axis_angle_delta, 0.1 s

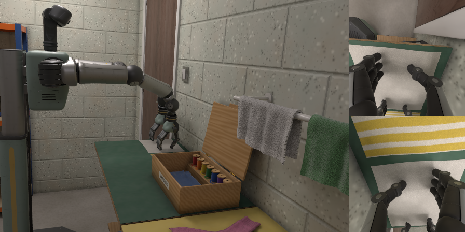R 675 -74 23, 1 0 -100, -100 1 -1, 54, tips 0 -10 145, 23 62 147, 0 62 147, -23 62 147. L 677 94 25, 0 -1 -100, 100 0 0, 54, tips 0 9 145, 23 -63 147, 0 -62 147, -23 -63 147. Base. Camera 127 -1610 527, 34 92 -20, 94 -33 6

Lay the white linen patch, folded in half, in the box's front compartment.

right position: -0.1 0.0 0.0; gripper: 5.5; thumb: 0.0 0.0 0.0; index: 0.0 0.0 0.0; middle: 0.0 0.0 0.0; ring: 0.0 0.0 0.0
left position: -0.1 0.0 0.0; gripper: 5.4; thumb: 0.0 0.1 0.0; index: 0.0 0.0 0.0; middle: 0.0 0.0 0.0; ring: 0.0 0.0 0.0
base: 0.0 0.0 0.0
